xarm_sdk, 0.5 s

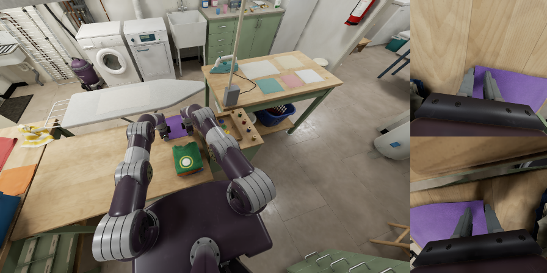R 603 -82 815, 5 0 -100, -100 0 -5, 31. L 602 87 815, 4 0 -100, 100 0 4, 24. Base. Camera 10 -21 1642, 53 -16 -83, -29 -96 0
right.set_servo_cartesian([602.9, -81.6, 814.8, -177.3, 0.2, -89.8])
right.set_gripper_position(278)
left.set_servo_cartesian([601.8, 87.3, 815.2, 177.6, -0.2, 90.1])
left.set_gripper_position(220)
base.move(0.0, 0.0, 0.0)

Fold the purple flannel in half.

right.set_servo_cartesian([605.6, -82.4, 810.9, -178.0, 0.4, -89.7])
right.set_gripper_position(110)
left.set_servo_cartesian([605.4, 86.7, 814.2, 177.7, -0.2, 90.1])
left.set_gripper_position(110)
base.move(0.2, 0.1, 0.0)
